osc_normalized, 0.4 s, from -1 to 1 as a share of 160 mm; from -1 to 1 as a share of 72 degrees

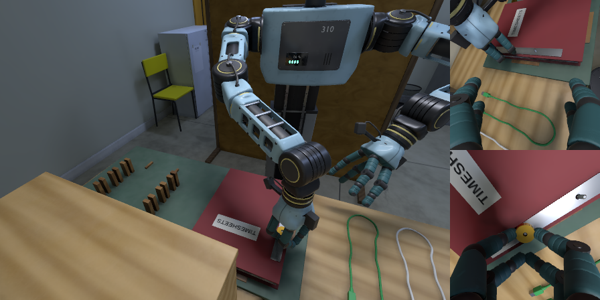R 584 -56 54, 0 0 -100, -68 73 0, 19, tips 18 -17 131, 19 18 131, -19 6 127, -19 -6 127. L 477 82 139, 33 -60 -73, -93 -5 -37, 112, tips 18 66 131, 19 -66 131, -19 -67 131, -19 66 131. Base. Camera 901 -129 519, -80 -17 -57, -18 98 -5

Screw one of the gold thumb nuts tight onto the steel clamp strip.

[0.008, -0.094, 0.002, -0.003, -0.006, -0.675, 0.92, -0.003, -0.037, 0.015, 0.000, 0.051, 0.021, 0.000, 0.049, 0.019, 0.000, -0.047, 0.022, 0.000, 0.000, 0.000, 0.000, 0.000, 0.000, -1.00, 0.000, 0.000, 0.000, 0.000, 0.000, 0.000, 0.000, 0.000, 0.000, 0.000, 0.000, 0.000, 0.000, 0.000, 0.000]
